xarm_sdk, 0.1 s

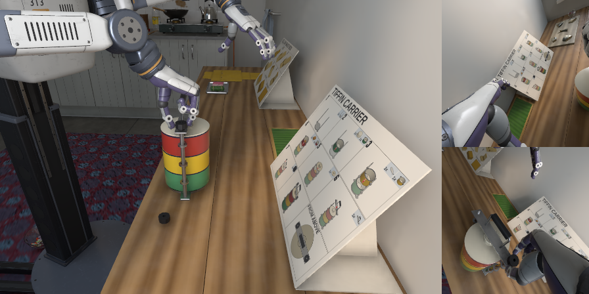R 542 -69 216, 0 0 -100, 65 76 0, 15, tips 17 26 125, 15 66 125, 6 45 69, -10 42 62, -22 40 56. L 578 220 312, 0 0 -100, -96 30 0, 96, tips 15 35 108, 21 -128 108, 4 -128 109, -12 -129 106, -31 -124 85. Base. Camera 867 -586 473, -35 81 -47, 91 41 1
right.set_servo_cartesian([541.6, -68.7, 215.5, -179.8, -0.2, 139.6])
right.set_gripper_position(132)
right.move_thumb(17.4, 25.6, 124.6)
right.move_index(15.3, 66.2, 125.2)
right.move_middle(6.5, 44.9, 68.8)
right.move_ring(-9.5, 41.6, 62.3)
right.move_little(-21.8, 40.0, 56.3)
left.set_servo_cartesian([577.7, 220.5, 312.4, 179.9, 0.0, -107.2])
left.set_gripper_position(850)
left.move_thumb(15.1, 34.7, 108.1)
left.move_index(20.8, -128.4, 108.4)
left.move_middle(3.8, -128.4, 109.4)
left.move_ring(-12.2, -129.2, 106.0)
left.move_little(-30.6, -123.7, 85.1)
base.move(0.0, 0.0, 0.0)

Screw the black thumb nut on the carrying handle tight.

right.set_servo_cartesian([541.4, -68.5, 215.7, -179.8, -0.2, 139.6])
right.set_gripper_position(145)
right.move_thumb(7.7, 25.1, 124.6)
right.move_index(22.8, 66.6, 125.2)
right.move_middle(6.4, 44.7, 68.0)
right.move_ring(-9.5, 41.5, 62.4)
right.move_little(-21.5, 40.0, 56.4)
left.move_thumb(15.1, 34.9, 107.9)
left.move_ring(-12.1, -129.2, 105.9)
left.move_little(-30.3, -123.9, 84.4)
